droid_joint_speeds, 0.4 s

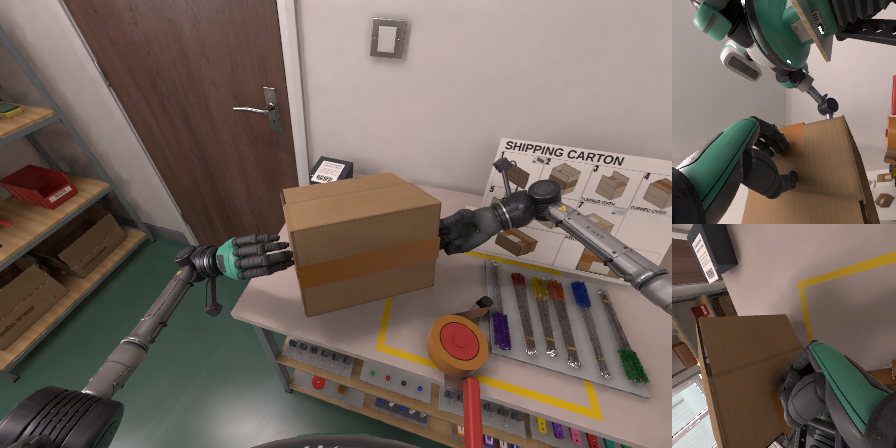R joints 39 47 -42 69 -61 80 -116, 480 -188 1005, -27 96 8, 31 16 -94, 0, tips 22 44 80, 17 47 124, 6 44 74, -10 40 66, -22 38 60. L joints 19 19 -15 62 -44 105 31, 410 95 1004, 25 -97 0, 68 17 -71, 35, tips 15 -22 124, 21 -72 125, 4 -73 125, -12 -73 122, -28 -74 109. Torso joints 373. Base. Head 0 45. Camera 91 0 1433, 69 0 -72, 0 -100 0

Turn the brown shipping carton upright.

[-0.03, 0.02, 0.02, 0.04, 0.02, -0.04, 0.03, 1.00, 0.000, 0.000, 0.000, 0.000, 0.005, 0.000, 0.000, 0.000, 0.000, 0.000, 0.000, 0.000, 0.000, 0.000, 0.000, 0.14, 0.04, -0.05, -0.01, -0.21, 0.13, -0.41, 0.64, -0.003, 0.001, 0.003, 0.000, 0.000, 0.000, 0.000, 0.000, 0.000, 0.000, 0.000, 0.000, 0.000, 0.000, 0.000, 0.000, 0.000, 0.000, 0.000, 0.00, 0.00]
